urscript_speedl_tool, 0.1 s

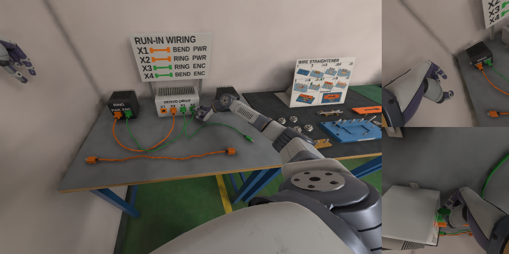R 20 493 623, -90 8 43, 1 98 -18, 3, tips 6 35 122, 16 59 126, 7 46 63, -11 43 56, -22 42 51. L -528 173 407, 0 100 0, 30 0 -95, 23, tips 15 -21 125, 15 -73 126, 6 -44 74, -10 -40 66, -21 -39 59. Base. Head -26 46. Camera 541, 0 71 70, 100 0 0

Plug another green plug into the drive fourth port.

speedl(in_tool([0.004, -0.002, 0.002, 0.02, 0.10, 0.01]), a=5) # right
rq_move(255) # right
set_thumb([0.000, 0.000, 0.000]) # right
set_index([0.000, 0.000, 0.000]) # right
set_middle([0.000, 0.000, 0.000]) # right
set_ring([0.000, 0.000, 0.000]) # right
set_little([0.000, 0.000, 0.000]) # right
speedl(in_tool([0.000, 0.000, 0.000, 0.00, 0.00, 0.00]), a=5) # left
rq_move(194) # left
set_thumb([0.000, 0.000, 0.000]) # left
set_index([0.000, 0.000, 0.000]) # left
set_middle([0.000, 0.000, 0.000]) # left
set_ring([0.000, 0.000, 0.000]) # left
set_little([0.000, 0.000, 0.000]) # left
set_base([0.000, 0.000, 0.00])
set_head([0.00, 0.00])
